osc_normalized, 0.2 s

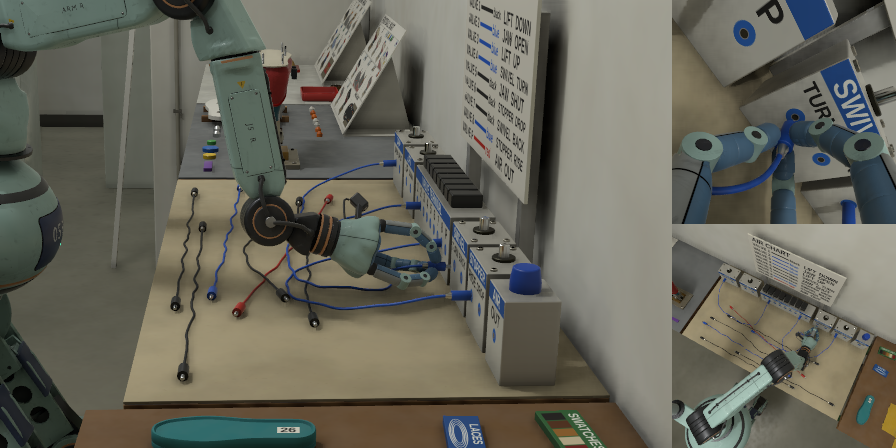R 647 -203 830, 95 5 -30, 19 -86 47, 9, tips 0 -12 145, 12 7 145, -10 5 145. Base. Camera 401 -1763 1344, 7 96 -28, 100 -6 2

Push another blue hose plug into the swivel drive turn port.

[0.022, -0.002, -0.003, 0.004, -0.032, 0.005, 1.00, 0.000, 0.000, 0.000, 0.000, 0.000, 0.000, 0.000, 0.000, 0.000, 0.000, 0.000, 0.000]
